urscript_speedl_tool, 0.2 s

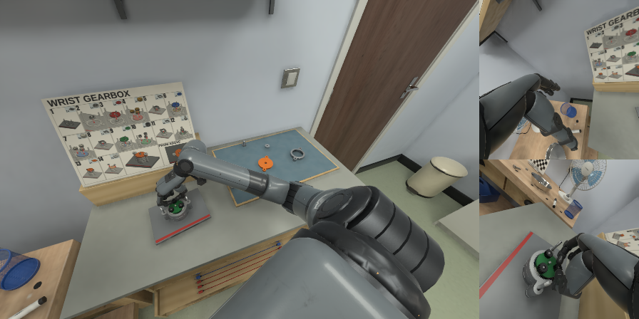R -245 542 324, -7 100 -3, -90 -7 -42, 3, tips 17 31 108, 25 57 108, 6 45 64, -14 43 57. L -438 170 120, 0 100 0, 88 0 -47, 96, tips 17 13 122, 29 -106 123, 6 -107 125, -18 -107 121. Base. Head -38 45. Camera 602, 0 71 71, 100 0 0

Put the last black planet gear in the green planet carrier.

speedl(in_tool([0.000, 0.000, 0.000, 0.00, 0.00, 0.00]), a=5) # right
rq_move(245) # right
set_thumb([-0.005, -0.030, 0.010]) # right
set_index([0.000, 0.030, 0.015]) # right
set_middle([0.000, 0.000, 0.000]) # right
set_ring([0.000, 0.000, 0.000]) # right
speedl(in_tool([0.000, 0.000, 0.000, 0.00, 0.00, 0.00]), a=5) # left
rq_move(0) # left
set_thumb([0.000, 0.000, 0.000]) # left
set_index([0.000, 0.000, 0.000]) # left
set_middle([0.000, 0.000, 0.000]) # left
set_ring([0.000, 0.000, 0.000]) # left
set_base([0.000, 0.000, 0.00])
set_head([0.00, 0.00])
